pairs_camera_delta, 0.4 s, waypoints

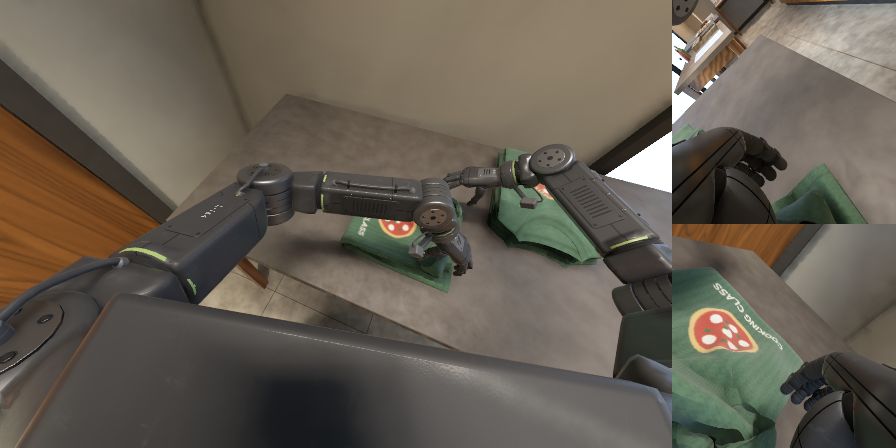R 334 -75 624, -14 44 89, -91 -42 7, 70, tips 12 -2 104, 18 80 105, 3 80 105, -11 81 102, -23 78 90. L 245 94 528, -4 48 87, -91 -37 16, 69, tips 13 1 104, 18 -81 105, 3 -80 105, -11 -81 102, -23 -79 90. Base. Camera 585, 0 -50 -86

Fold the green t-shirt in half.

R: position x=-40 y=-13 z=-7 rotation rx=-6.9 ry=+13.4 rz=-7.8 thumb thumb_x=+0 thumb_y=+0 thumb_z=+0 index index_x=+0 index_y=+0 index_z=+0 middle middle_x=+0 middle_y=+0 middle_z=+0 ring ring_x=+0 ring_y=+0 ring_z=+0 little little_x=-1 little_y=+2 little_z=-1 | L: position x=-34 y=-39 z=+6 rotation rx=-4.4 ry=+8.4 rz=-5.2 grip=+1 thumb thumb_x=+0 thumb_y=+0 thumb_z=+0 index index_x=+0 index_y=+0 index_z=+0 middle middle_x=+0 middle_y=+0 middle_z=+0 ring ring_x=+0 ring_y=+0 ring_z=+0 little little_x=-1 little_y=-3 little_z=-1 | base forward=+0 left=+0 turn_left=+0.0
